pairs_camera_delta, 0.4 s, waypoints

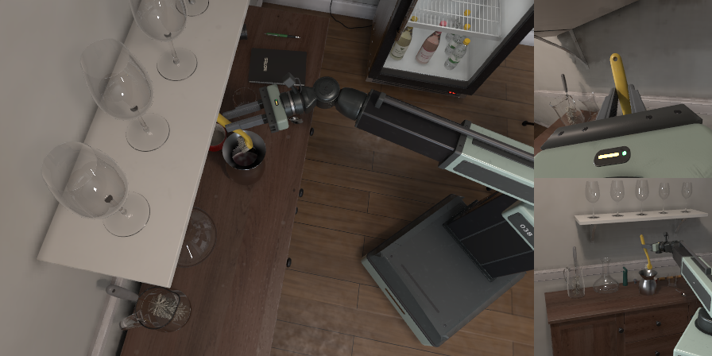R -97 -145 1002, -96 27 5, -24 -91 35, 24. Camera 1222, 1 -36 -93

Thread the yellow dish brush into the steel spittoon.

position x=-2 y=+37 z=+97 rotation rx=+0.0 ry=-0.1 rz=+0.0 grip=-24
